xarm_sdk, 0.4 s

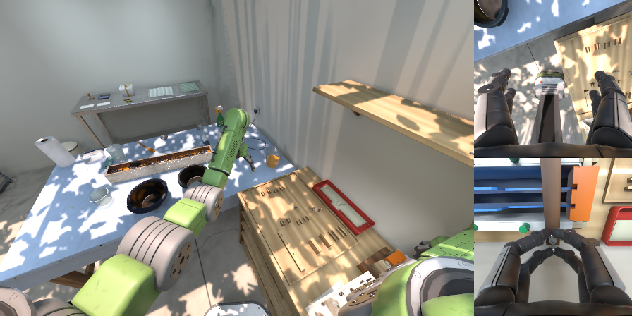R 246 -725 150, 0 0 -100, 93 36 0, 0, tips 19 -9 145, 18 6 145, -18 8 145, -18 -6 145. L 636 -39 293, 0 0 -100, 0 -100 0, 126, tips 18 74 147, 18 -74 147, -18 -74 147, -18 74 147. Base. Camera 118 -10 842, 73 -4 -69, -6 -100 0
right.set_servo_cartesian([245.8, -725.1, 150.2, -179.8, -0.2, 111.0])
right.set_gripper_position(0)
right.move_thumb(18.6, -8.9, 145.3)
right.move_index(18.4, 6.0, 144.6)
right.move_middle(-18.4, 8.3, 144.7)
right.move_ring(-18.4, -6.3, 144.5)
left.set_servo_cartesian([636.0, -38.7, 292.7, -179.9, 0.1, 0.0])
left.set_gripper_position(850)
left.move_thumb(18.4, 74.0, 146.6)
left.move_index(18.4, -74.1, 146.5)
left.move_middle(-18.4, -74.1, 146.5)
left.move_ring(-18.4, 74.1, 146.5)
base.move(0.0, 0.0, 0.0)

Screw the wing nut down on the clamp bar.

right.set_servo_cartesian([245.1, -724.4, 150.2, -179.7, -0.2, 60.4])
right.move_thumb(18.6, -3.1, 143.0)
right.move_index(18.4, -1.9, 140.9)
right.move_middle(-18.4, -0.8, 140.7)
right.move_ring(-18.4, 2.0, 140.8)
left.set_servo_cartesian([635.7, -38.1, 293.0, -180.0, 0.1, 0.0])
base.move(-0.1, 0.0, 0.0)
